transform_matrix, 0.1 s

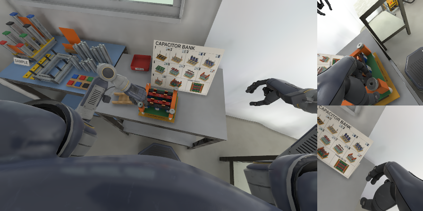R 400 -320 284, 14 16 -98, 98 9 15, 40, tips 16 19 124, 24 74 126, 6 75 126, -10 40 66, -22 39 59. L 341 169 134, 0 -1 -100, 1 100 -1, 23, tips 15 -20 124, 15 -73 125, 6 -43 71, -10 -41 63, -22 -40 56. Base. Head 12 63. Camera 94 13 660, 44 9 -89, 21 -98 0
right matrix: -0.114 0.984 0.136 0.400 0.983 0.092 0.158 -0.320 0.143 0.152 -0.978 0.284; gripper: 0.040; thumb: 0.016 0.019 0.124; index: 0.024 0.074 0.126; middle: 0.006 0.075 0.126; ring: -0.010 0.040 0.066; little: -0.022 0.039 0.059
left matrix: -1.000 0.012 0.001 0.341 0.012 1.000 -0.006 0.169 -0.001 -0.006 -1.000 0.134; gripper: 0.023; thumb: 0.015 -0.020 0.124; index: 0.015 -0.073 0.125; middle: 0.006 -0.043 0.071; ring: -0.010 -0.041 0.063; little: -0.022 -0.040 0.056
base: 0.000 0.000 0.000
head: 0.208 1.101

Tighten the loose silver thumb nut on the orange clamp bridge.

right matrix: -0.114 0.984 0.136 0.400 0.983 0.092 0.158 -0.320 0.143 0.151 -0.978 0.284; index: 0.024 0.074 0.125; little: -0.021 0.039 0.059
left matrix: -1.000 0.012 0.001 0.341 0.012 1.000 -0.006 0.170 -0.001 -0.006 -1.000 0.136; thumb: 0.016 -0.020 0.124; middle: 0.006 -0.043 0.073; ring: -0.010 -0.041 0.065; little: -0.021 -0.040 0.058
head: 0.206 1.100
